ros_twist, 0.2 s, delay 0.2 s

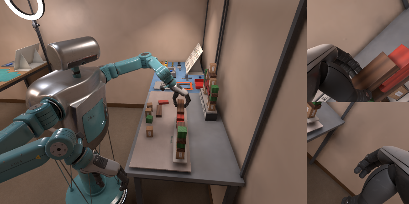R 454 -370 203, 1 0 -100, 98 21 1, 53, tips 15 13 124, 21 81 125, 4 81 125. L 595 228 173, 0 2 -100, -99 -16 0, 35, tips 15 -23 124, 21 -72 125, 4 -73 125. Base. Camera 698 -674 729, -25 82 -51, 96 28 -3

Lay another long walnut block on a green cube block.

right_twist: {linear: {x: 0.000, y: 0.000, z: 0.000}, angular: {x: 0.00, y: 0.00, z: 0.00}}
right_gripper: {position: 0.053}
right_thumb: {thumb_x: 0.000, thumb_y: 0.000, thumb_z: 0.000}
right_index: {index_x: 0.000, index_y: 0.000, index_z: 0.000}
right_middle: {middle_x: 0.000, middle_y: 0.000, middle_z: 0.000}
left_twist: {linear: {x: 0.000, y: 0.000, z: 0.010}, angular: {x: 0.00, y: 0.00, z: 0.00}}
left_gripper: {position: 0.038}
left_thumb: {thumb_x: -0.005, thumb_y: 0.006, thumb_z: 0.000}
left_index: {index_x: -0.002, index_y: -0.017, index_z: 0.000}
left_middle: {middle_x: 0.000, middle_y: -0.016, middle_z: 0.000}
cmd_vel: {linear: {x: 0.000, y: 0.000}, angular: {z: 0.00}}
